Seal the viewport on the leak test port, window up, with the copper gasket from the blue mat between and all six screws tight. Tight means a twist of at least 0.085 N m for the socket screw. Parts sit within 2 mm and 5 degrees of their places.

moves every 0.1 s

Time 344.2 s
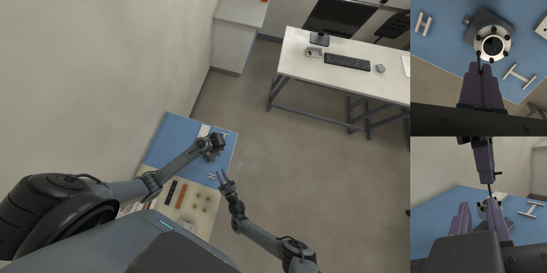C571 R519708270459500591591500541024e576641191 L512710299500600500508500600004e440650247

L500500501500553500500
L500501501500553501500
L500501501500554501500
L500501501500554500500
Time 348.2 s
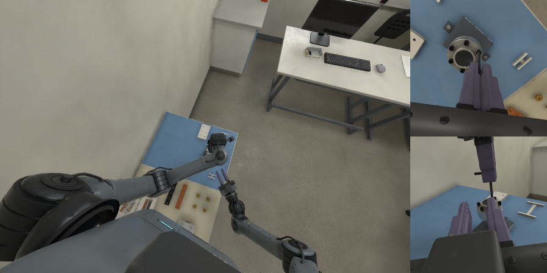C571 R519707270459500591591500541024e576641191 L513709299500600500520500402004e450647251

L500503500
hold
hold
L500501500500522500500
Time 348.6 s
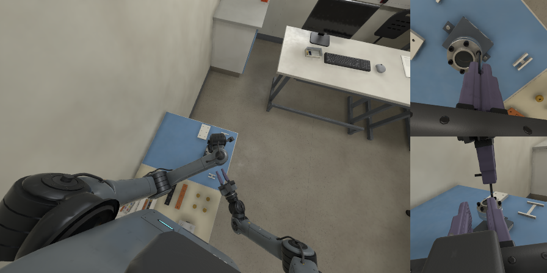C571 R519707270459500591591500541024e576641191 L513710299500600500520500402004e450647250

L500501499501543500500
L499501499501551500500
L499501499500552500500
L499501500500552500500
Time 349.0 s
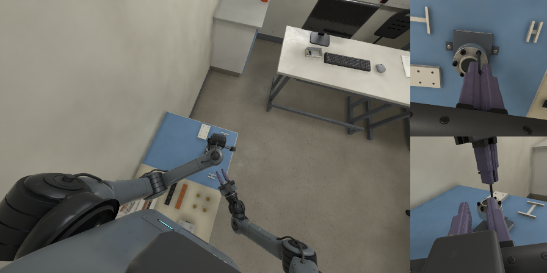C571 R519707270459500591591500541024e576641191 L513710299500600500460500408004e445649249

L499501500500552500500
L499501500501552500500
L499500501501552500500
L499500501501552500500
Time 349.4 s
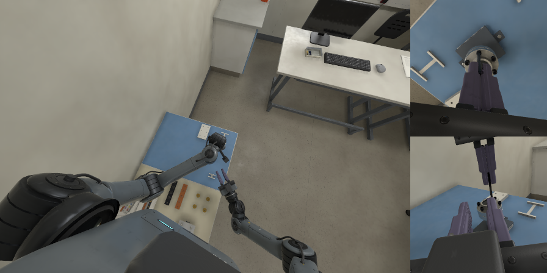C571 R519707270459500591591500541024e576641191 L513710299500600500404500473004e441649247

L499501501501552500500
L500501501501551500500
L500501501500551500500
L500500501500552500500
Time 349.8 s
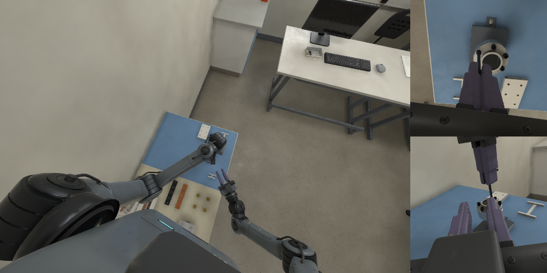C571 R519707270459500591591500541024e576641191 L513710299500600500413500549004e440650247

L501500501501552500500
L501500500501551500500
L501500501500551500500
L501500500500551499500
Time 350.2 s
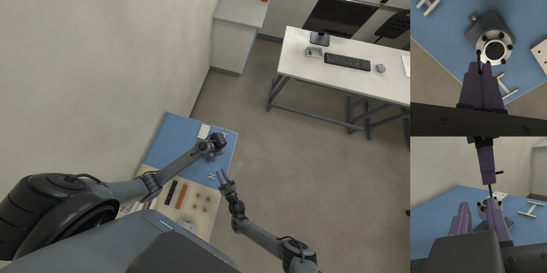C571 R519707270459500591591500541024e576641191 L513710299499600500464500593004e440650247

L500500500500551499500
L500500499500551500500
L500500500500550500500
L500500500500551500500
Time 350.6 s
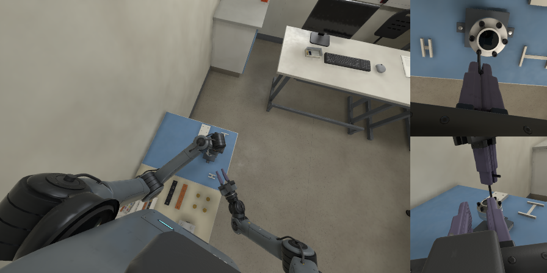C571 R519707270459500591591500541024e576641191 L513710299500600501549500587004e441649249

L500500500499551500500
L500500500500551500500
L499500500500551500500e508496513
L499500501500551500500
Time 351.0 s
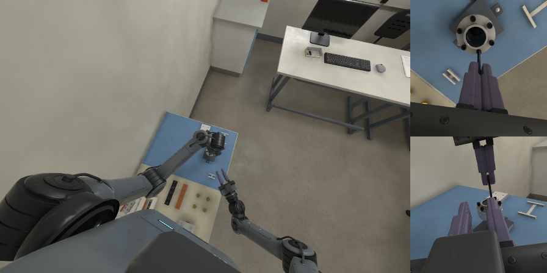C571 R519707270459500591591500541024e576641191 L513710298500600501593500536004e444648253

L499500501500550501500e506497513
L499500501500550501500e503499506
L499500501500551501500e500500501
L500501501500551500500e499500501
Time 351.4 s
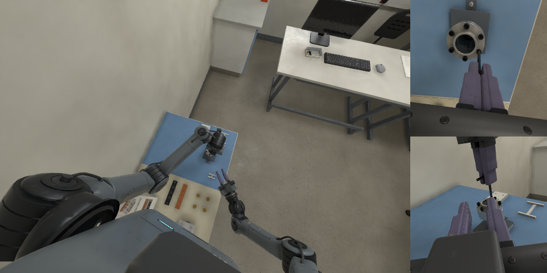C571 R519708270459500591591500541024e576641191 L513710299500600500587500451004e446647256

L500500501500546500500e500500501
L500497501
L499493501501496500500
L499493501501471500500
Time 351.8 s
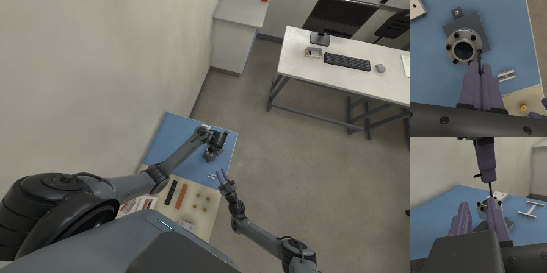C571 R519708270459500591591500541024e576641191 L513709299500600500565500424004e447648254

L500497499500454500500
L500499499500447500500
L500499500500445500500
L499499500501446500500
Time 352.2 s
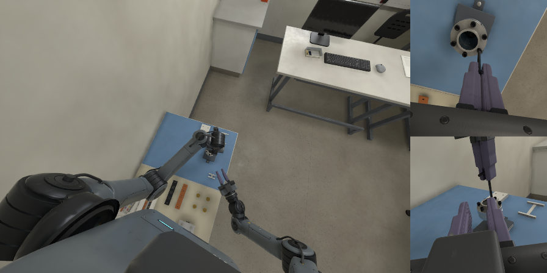C571 R519708270459500591591500541024e576641191 L513708299500600500600500491004e444649249

L500499499501446500500
L500498499500446500500
L500498499500446500500
L501498500500446500500
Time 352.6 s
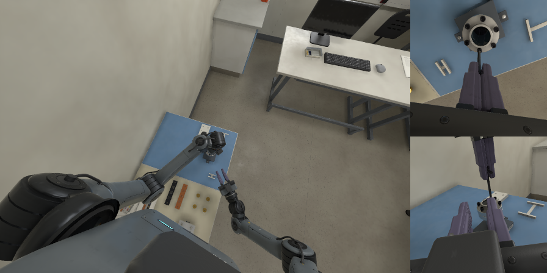C571 R519708270459500591591500541024e576641191 L513707299500600500574500567004e441649246

L499499500500449500500
L492495502501462500500
L485492504501475500500
L483490506500481500500
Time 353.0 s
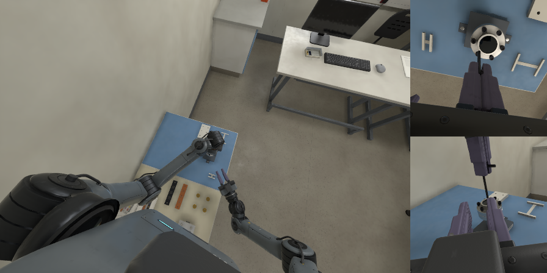C571 R519708270459500591591500541024e576641191 L509705300500600501523499597004e438650245

L482491506499482500500
L482492507500482500500
L483495506500480501500
L490497504500467501500
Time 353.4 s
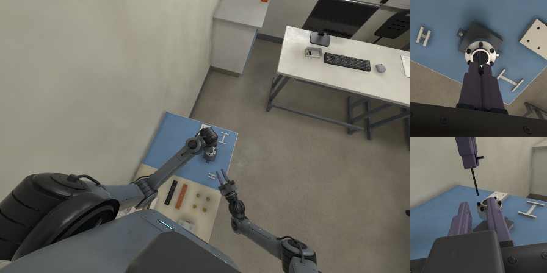C571 R519708270459500591591500541024e576641191 L501702302500600500494500600004e434650242

L498499501500453500500
L501500500500448500500
L500500500500447500500
L500500501501446500500
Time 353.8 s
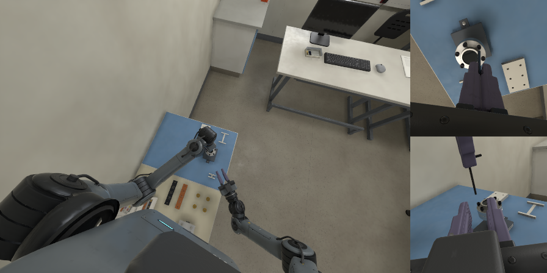C571 R519708270459500591591500541024e576641191 L501701303500600500427500568004e432650244

L501500500500446500500
L501500500500446500500
L501500500500446500500
L500500501500447500500
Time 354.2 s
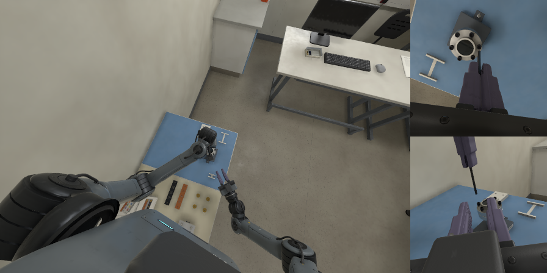C571 R519708270459500591591500541024e576641191 L501701303500600500400500501004e432650248

L500500500500447500500
L500500500500446500500
L500500500500446500500
L500500501500446500500
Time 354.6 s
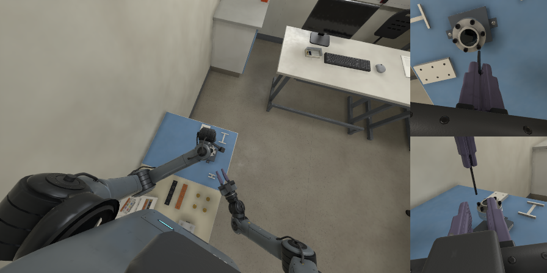C571 R519708270459500591591500541024e576641191 L501702303500600500431500427004e432649253

L500500501500446500500
L499500500500446500500
L499500500499446500500
L500499501500446500500e501499507
